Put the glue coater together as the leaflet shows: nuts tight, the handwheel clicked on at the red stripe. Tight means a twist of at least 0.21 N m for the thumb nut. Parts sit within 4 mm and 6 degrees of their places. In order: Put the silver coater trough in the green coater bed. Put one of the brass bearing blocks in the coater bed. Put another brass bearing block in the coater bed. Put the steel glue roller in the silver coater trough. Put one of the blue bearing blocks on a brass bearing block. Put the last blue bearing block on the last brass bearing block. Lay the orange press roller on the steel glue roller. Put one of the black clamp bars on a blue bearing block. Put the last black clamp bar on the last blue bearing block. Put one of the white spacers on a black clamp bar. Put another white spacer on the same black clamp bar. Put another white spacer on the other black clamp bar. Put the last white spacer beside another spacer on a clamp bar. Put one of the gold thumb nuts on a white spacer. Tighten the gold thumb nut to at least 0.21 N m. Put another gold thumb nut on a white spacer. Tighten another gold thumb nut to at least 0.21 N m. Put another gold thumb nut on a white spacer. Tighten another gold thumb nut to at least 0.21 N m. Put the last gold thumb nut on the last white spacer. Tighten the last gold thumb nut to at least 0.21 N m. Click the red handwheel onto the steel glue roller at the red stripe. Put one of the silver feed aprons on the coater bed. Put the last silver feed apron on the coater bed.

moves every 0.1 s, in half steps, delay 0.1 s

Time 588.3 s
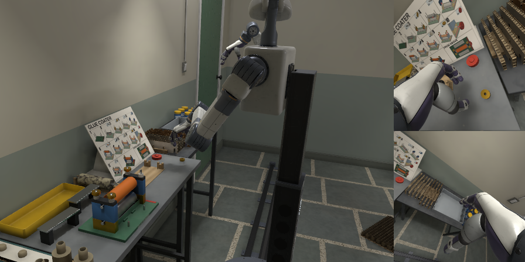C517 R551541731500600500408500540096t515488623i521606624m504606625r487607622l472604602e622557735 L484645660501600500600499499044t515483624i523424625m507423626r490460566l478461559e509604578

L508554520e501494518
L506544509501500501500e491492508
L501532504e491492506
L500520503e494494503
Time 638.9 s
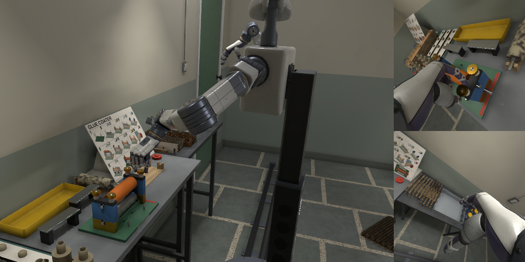C517 R551541730500600500408500540096t515488623i521606624m504606625r487607622l472604602e622557735 L450630545500600500580500560005t498468624i531440625m507455569r490458562l479460556e504557487

Lt511508500i490492500
Lt516508500i484492500
Lt515504500i487496500
Lt509498499i493503499
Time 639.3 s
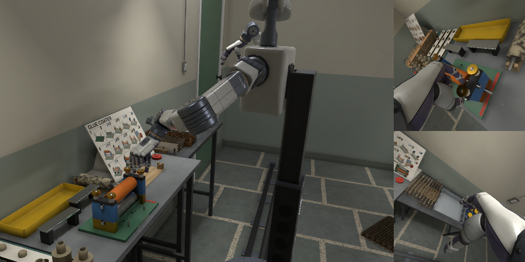C517 R551541730500600500408500540096t515488623i521606624m504606625r487607622l472604602e622557735 L450630545500600500580500560017t511476624i519431625m507455569r490458562l479460556e504557487

Lt504490498i499511498
Lt501485497i501515497
Lt498485497i502514497
Li502514497
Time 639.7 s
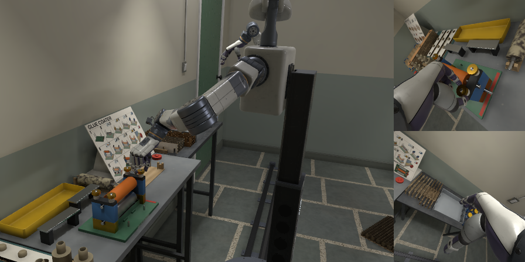C517 R551541730500600500408500540096t515488623i521606624m504606625r487607622l472604602e622557735 L450630545500600500580500560014t515474624i515434625m507455569r490458562l479460556e504557487

Lt497485496i503514496
Li504514496
Lt496484496i505515495
Lt496482497i505515496
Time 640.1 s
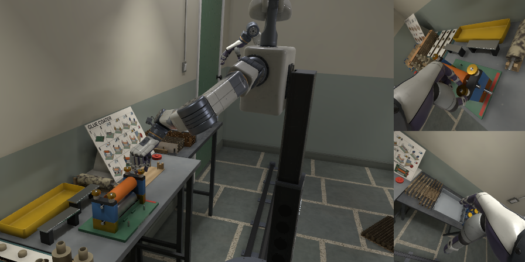C517 R551541730500600500408500540096t515488623i521606624m504606625r487607622l472604602e622557735 L450630545500600500580500560013t512473624i518435625m507455569r490458562l479460556e504557487

Lt497481497i504516496
Lt499481497i502516496
Lt501481497i499516495
Lt497496500i503503500
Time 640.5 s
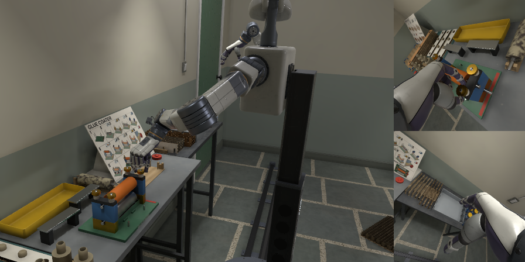C517 R551541731500600500408500540096t515488623i521606624m504606625r487607622l472604602e622557735 L450630545500600500580500560007t502469624i528439625m507455569r490458562l479460556e504557487

Lt496499500i504500500
Lt496501500i504498500
Lt500503499i500496499
Lt508507500i493492500
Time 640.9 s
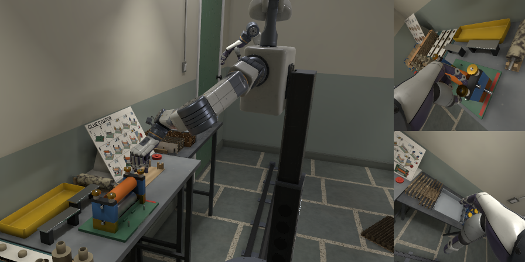C517 R551541730500600500408500540096t515488623i521606624m504606625r487607622l472604602e622557735 L450630545500600500580500560006t497469624i532439625m507455569r490458562l479460556e504557487

Lt515508500i486492500
Lt516506500i485494500
Lt511501499i490500499
Lt505493499i496508499
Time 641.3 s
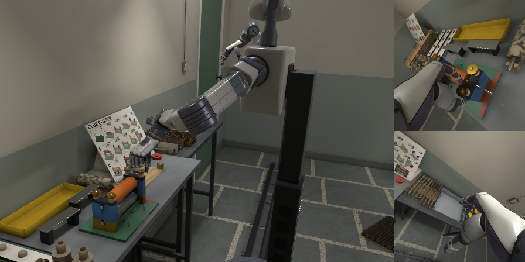C517 R551541730500600500408500540096t515488623i521606624m504606625r487607622l472604602e622557735 L450630545500600500580500560018t514476624i517431625m507455569r490458562l479460556e504557487

Lt502486498i501514498
Lt501485497i502515497
Lt497486497
Li503514496
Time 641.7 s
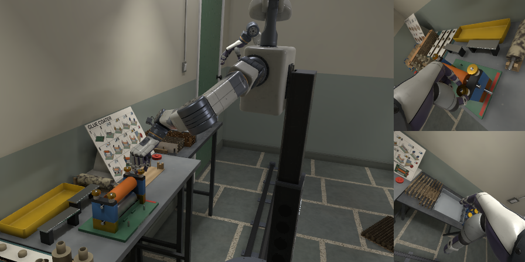C517 R551541730500600500408500540096t515488623i521606624m504606625r487607622l472604602e622557735 L450630545500600500580500560013t516473624i515435625m507455569r490458562l479460556e504557487

Lt496485496i504514496
Lt496484496i505515495
Lt497483497i505515496
Lt498483497i504515496
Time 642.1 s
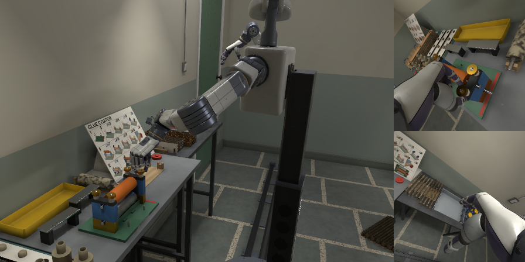C517 R551541730500600500408500540096t515488623i521606624m504606625r487607622l472604602e622557735 L450630545500600500580500560011t509472624i520436625m507455569r490458562l479460556e504557487

Lt500482497i502516496
Lt501482497
Li498515495
Lt496499500i504501500
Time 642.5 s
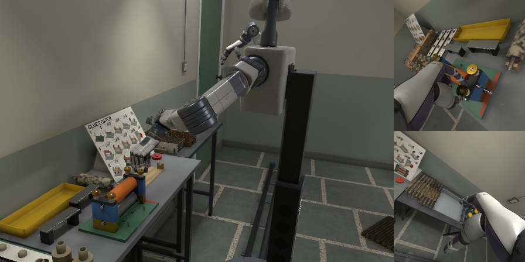C517 R551541730500600500408500540096t515488623i521606624m504606625r487607622l472604602e622557735 L450630545500600500580500560005t502468624i528440625m507455569r490458562l479460556e504557487

Lt495501500i505498500
Lt498503500i503496500
L500502500t504506500i496493500
Lt512509500i488491500
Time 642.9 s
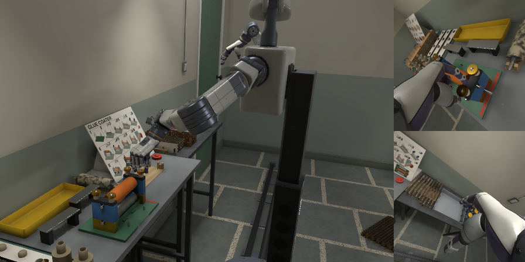C517 R551541730500600500408500540096t515488623i521606624m504606625r487607622l472604602e622557735 L450630544500600500580500560007t498469624i532439625m507455569r490458562l479460556e504557487

Lt517508500i484493500
L500500500t514503500i488497500
Lt508496499i495505499
Lt503488498i500512498
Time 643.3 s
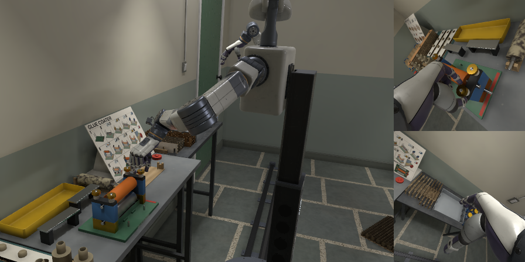C517 R551541730500600500408500540096t515488623i521606624m504606625r487607622l472604602e622557735 L450630545500600500580500560018t515476624i516431625m507455569r490458562l479460556e504557487

Lt501485497i502515497
Lt498486497i502513497
Lt497486497
Lt496486497i503513496
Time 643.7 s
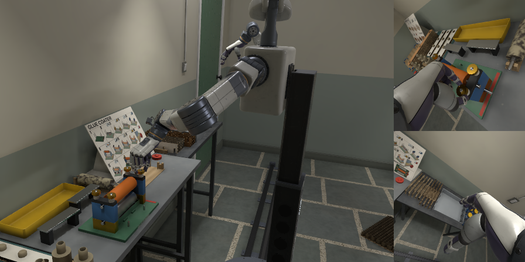C517 R551541730500600500408500540096t515488623i521606624m504606625r487607622l472604602e622557735 L450630545500600500580500560012t516473624i516435625m507455569r490458562l479460556e504557487

Lt496485497i504514496
Lt496484496i505515495
Lt497483497i504515496
Lt498482497i503515496
